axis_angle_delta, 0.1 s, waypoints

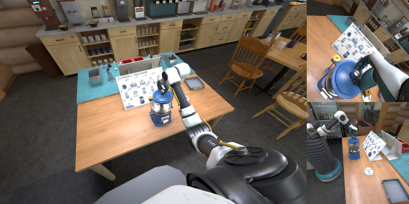R 553 -334 317, 0 -1 -100, 98 21 0, 23, tips 15 28 124, 24 65 125, 6 66 125, -10 41 57, -21 40 52. Base. Head -25 48. Camera 62 -39 838, 61 -28 -74, -42 -91 0

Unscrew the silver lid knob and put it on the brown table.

position: 0.0 0.0 0.0; rotation: 0.01 0.01 1.00 41.9; gripper: 0.8; thumb: 0.0 1.5 -0.4; index: -0.1 -0.6 -0.1; middle: 0.0 -0.7 -0.2; ring: 0.0 0.2 -0.1; little: 0.0 0.1 -0.1
base: 0.0 0.1 0.0
head: 0.1 0.1
